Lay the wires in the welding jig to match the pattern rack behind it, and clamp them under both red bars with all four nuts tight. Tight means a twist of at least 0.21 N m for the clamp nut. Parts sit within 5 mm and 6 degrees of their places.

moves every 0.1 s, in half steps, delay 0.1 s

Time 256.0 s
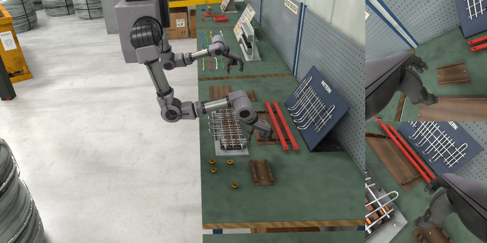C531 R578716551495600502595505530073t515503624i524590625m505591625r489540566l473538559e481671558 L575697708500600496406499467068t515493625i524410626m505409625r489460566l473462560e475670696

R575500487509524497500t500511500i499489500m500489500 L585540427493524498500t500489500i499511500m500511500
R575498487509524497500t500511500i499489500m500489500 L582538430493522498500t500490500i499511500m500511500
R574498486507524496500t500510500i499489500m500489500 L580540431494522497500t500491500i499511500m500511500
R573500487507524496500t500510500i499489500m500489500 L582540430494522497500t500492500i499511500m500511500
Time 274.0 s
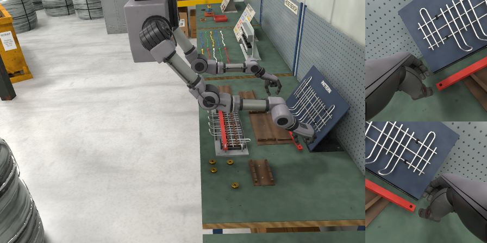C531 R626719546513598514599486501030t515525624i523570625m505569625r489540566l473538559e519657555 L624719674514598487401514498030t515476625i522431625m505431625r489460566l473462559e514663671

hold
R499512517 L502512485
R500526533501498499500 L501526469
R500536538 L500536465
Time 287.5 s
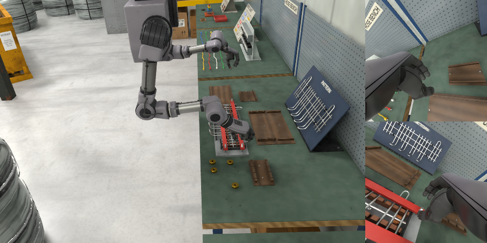C531 R558715556514598514599486497040t515519624i523574625m505574625r489540566l473538560e448671566 L568689722500600500412501453028t515475625i522432626m505432626r489460566l473463559e466658719

R501454501e500456500 L500454500e501456501
R500448500e501456501 L500448500e503454506
R500450500e500458500 L500450500e503454506
R500458500e500458500 L500456500e501458501
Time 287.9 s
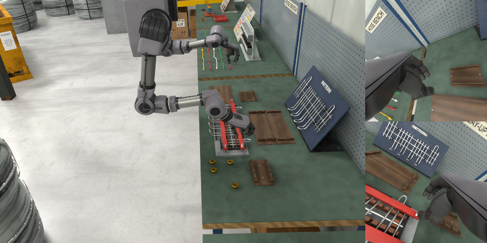C531 R558705556515598514599486497040t515519624i523574625m505574625r489540566l473538560e448662566 L568679722501600500412501453028t515475625i522432626m505432626r489460566l473463559e467649720

R500460500e500458500 L500460500e500460497
R500472500e499460499 L500472500e497464491
R500486500e499474499 Le497478491
hold
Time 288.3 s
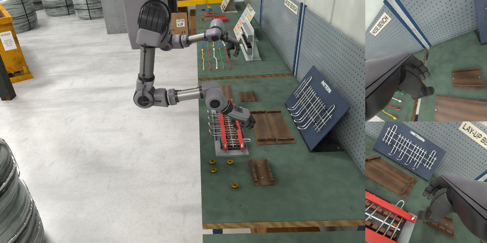C531 R558698556514598514599486497040t515519624i523574625m505574625r489540566l473538560e448654566 L569672722501600500412501453028t515475625i522432626m505432626r489460566l473463559e466641719

hold
hold
hold
R485506490499500501500
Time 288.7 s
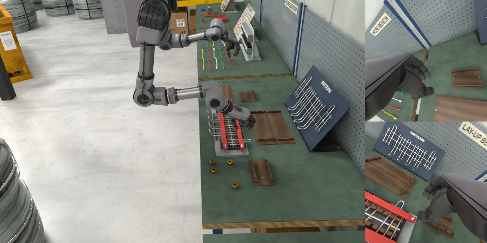C531 R558698556514598514599486497040t515519624i523574625m505574625r489540566l473538560e448654566 L568672722501600500412501453028t515475625i522432626m505432626r489460566l473463559e466642719

R468514480497500503500
R449522468494500505500
R436528461494500508500
R423536452493502510500
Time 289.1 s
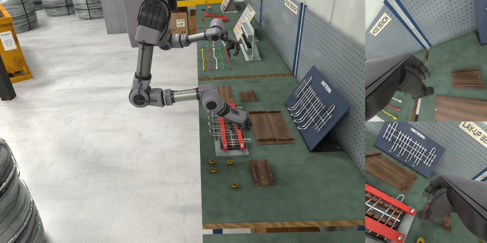C531 R550702551512599511599488497040t515519624i523574625m505574625r489540566l473538560e440652559 L569672722501600500412501453028t515475625i522432626m505432626r489460566l473463559e466641719

R413540444491502511500
R412542443490500510500
R413542444490500510500
R423540452491500508500
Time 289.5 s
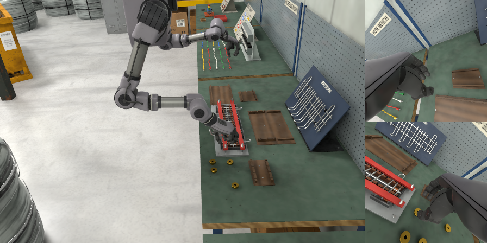C531 R532710539505600504600495497040t515519624i523574625m505574625r489540566l473538560e426644546 L568672722500600500412501453028t515475625i522432626m505432626r489460566l473463559e466641719

R436538461493502507500
R463538477
R483538491497500503500
R499526499
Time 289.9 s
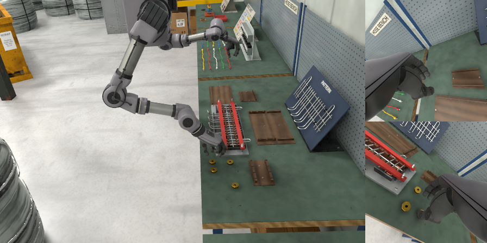C531 R520719532501600500600499497040t515519624i523574625m505574625r489540566l473538560e422641542 L568672722500600500412501453028t515475625i522432626m505432626r489460566l473463559e466642719

hold
hold
hold
R501514516
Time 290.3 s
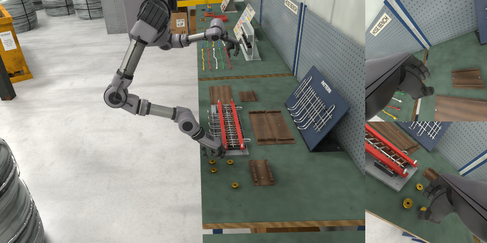C531 R520721531500600500600500497040t515519624i523574625m505574625r489540566l473538560e422641543 L568672722501600500412501453028t515475625i522432626m505432626r489460566l473463559e466642719

R500528530
R501540540
R502544534
R501538518
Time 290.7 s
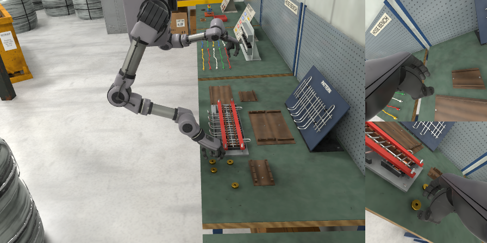C531 R520729538500600500600500497040t515519624i523574625m505574625r489540566l473538560e425645553 L568672722501600500412501453028t515475625i522432626m505432626r489460566l473463559e466642719

R500524506
R499518499
R500514500
hold
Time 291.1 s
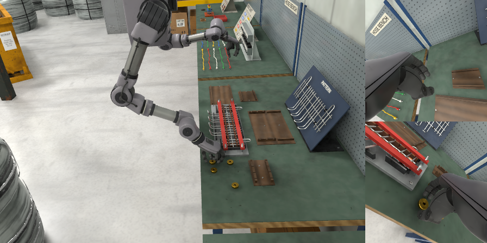C531 R520733539500600500600500497040t515519624i523574625m505574625r489540566l473538560e427646554 L568672722501600500412501453028t515475625i522432626m505432626r489460566l473463559e466642719

hold
Rt500502500i500498500m500498500
Rt500505500i500495500m500495500
Rm500495500
Rt500504500i500495500m500495500
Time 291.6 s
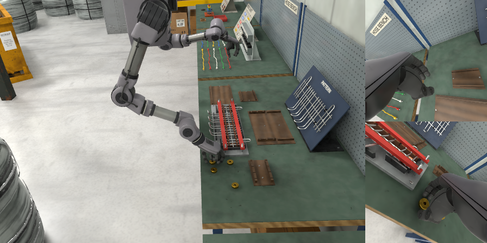C531 R520733539500600500600500497034t515522624i523571625m505571625r489540566l473538560e427646554 L568672722501600500412501453028t515475625i522432626m505432626r489460566l473463559e466642719

Rt500504500i500495500m500495500
Ri500495500m500495500
Rt500504500i500495500m500495500
Rt500499500i500499500m500494500
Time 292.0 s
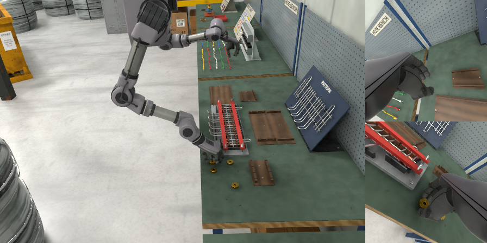C531 R520733539500600500600500497026t515525624i522566626m505566626r489540566l473538560e427646554 L568672722501600500412501453028t515475625i522432626m505432626r489460566l473463559e466642719

Rt500505499i500498499m500498499
Rt501511498i500495499m500497498r500500497l500500497
hold
Rt501510498r500500497
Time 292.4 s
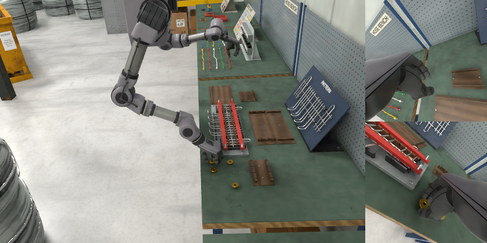C531 R520733539500600500600500497024t515526624i522566625m505565625r489540564l473538558e427646554 L568672722501600500412501453028t515475625i522432626m505432626r489460566l473463559e466642719

Rt501510497i499494498m500495498r500500497l500500498
Rl500500498
Rt501510498r500500497l500500498
R500498500
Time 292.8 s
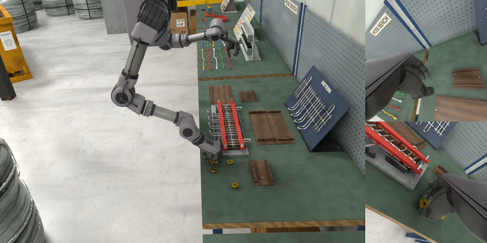C531 R520733539500600500600500497024t515526624i522565625m505564625r489540561l473538555e427646554 L568672722501600500412501453028t515475625i522432626m505432626r489460566l473463559e466642719

R500480500r500501497l500501498
R500460500
R502436496
R506422489500504500500t501511497r500501498l500501498
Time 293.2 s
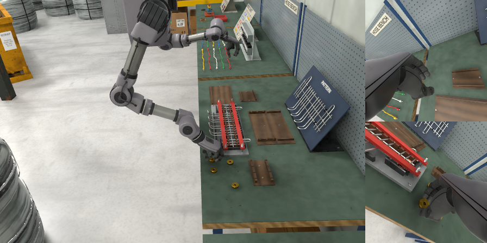C531 R520727539500600500600500497024t515526624i522565625m505564625r488541558l473539553e424644553 L568672722501600500412501453028t515475625i522432626m505432626r489460566l473463559e466642719

R519418471500512500500t501513496i499493498m500494498
R536420450501520501500t501514496l500501498
R549428433500528500500t501514496i499492498m500494498r500501499l500501499
R557434420500534500500
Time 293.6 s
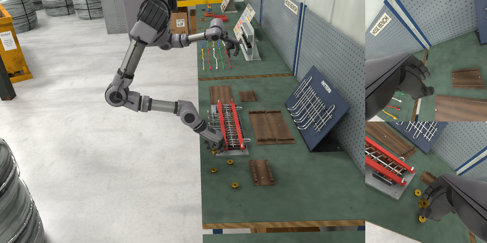C531 R526710531500600500599500486023t515527624i522565625m505564625r488542556l472540551e425642542 L568672722501600500412501453028t515475625i522432626m505432626r489460566l473463559e466641719

R557442417500534500500
R560440415500534500500
R557444420500532500500
R549450430497530500500
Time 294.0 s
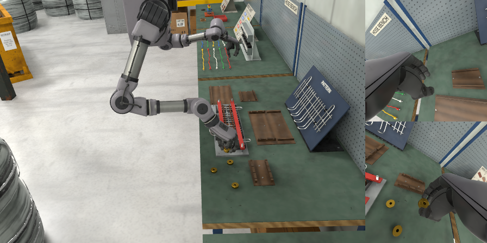C531 R538697514500600501592500462023t515527624i522565625m505564625r488543556l472540551e435641522 L568672722501600500412501453028t515475625i522432626m505432626r489460566l473463559e466641719

R539460445497524500500
R530470459500518500500
R515484478
R505494493
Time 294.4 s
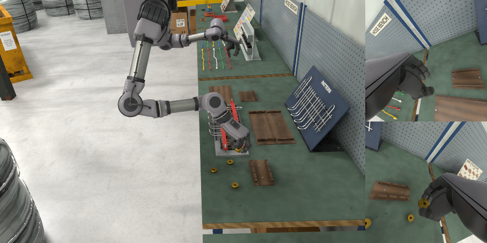C531 R546689503500600501585500447023t515527624i522566625m505564625r488543556l472540551e443639514 L569672722501600500412501453028t515475625i522432626m505432626r489460566l473463559e466641719

R499500501497500500500
hold
R500500500
hold
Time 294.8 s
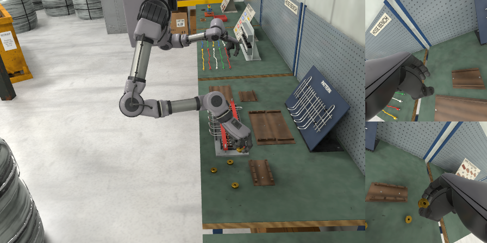C531 R546689503500600500585500447023t515527624i522566625m505564625r488543556l472540551e443639515 L568672722501600500412501453028t515475625i522432626m505432626r489460566l473463559e466642719

B498497494
B496491483
B492484470
B489477459
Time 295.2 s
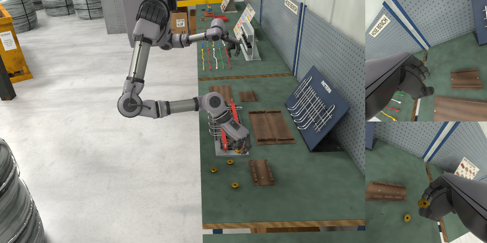C531 R541689498500600500583500444023t515527624i522566625m505564625r488543556l472540551e436639512 L571672717501600500410501456028t515475625i522432626m505432626r489460566l473463559e469641715

B486471448
B484467440
B481464433
B479462427
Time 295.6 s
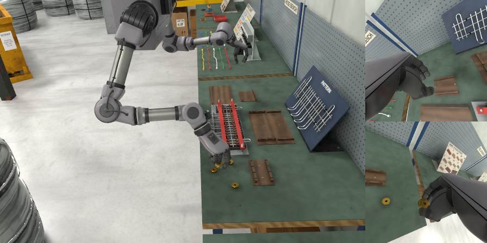C531 R514689474500600500573500432023t515527624i522566625m505564625r488543556l472540551e411639504 L578672685501600500404501471028t515475625i522432626m505432626r489460566l473463559e479642699

B478460423
B478459422
B478459422
B479460424
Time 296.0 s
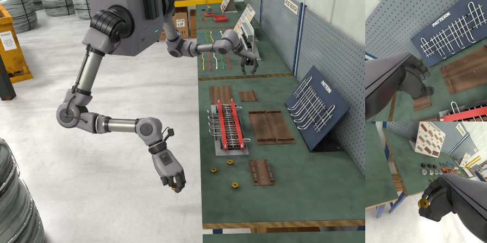C531 R470689449500600500556500417023t515527624i522566625m505564625r488543556l472540551e376639502 L580672640501600500400501493028t515475625i522432626m505432626r489460566l473463559e487642675

B480462429
B482466436
B485470444
L501498501 B488476455
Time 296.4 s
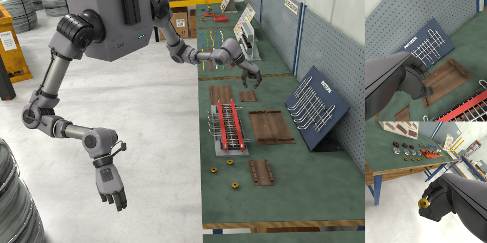C531 R426689435500600500538500407023t515527624i522565625m505564625r488543556l472540551e346639506 L573672599500600500401500514028t515475625i522432626m505432626r489460566l473463559e489642655

B491481466
B494487476
B497494489
hold
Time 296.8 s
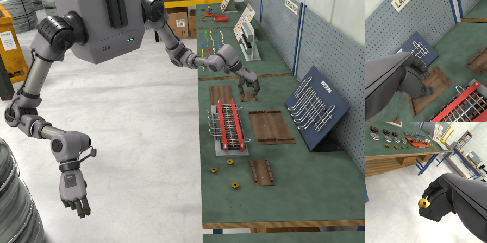C531 R405689432500600499529500404023t515527624i522565625m505564625r488543556l472540551e335639509 L567672582501600500403500523028t515475625i522432626m505432626r489460566l473463559e489642647

hold
hold
hold
hold
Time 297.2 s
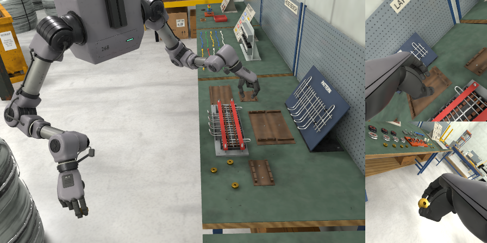C531 R406689432500600499529500404023t515527624i522565625m505564625r488543556l472540551e336639509 L567672582501600500403501523028t515475625i522432626m505432626r489460566l473463559e489642647

L493514487500508500500t500499500
L487530471500516500500t500503500i500497500m500497500
L476548454500526500500t500506500i501494500m500494500
L471560442500534500500
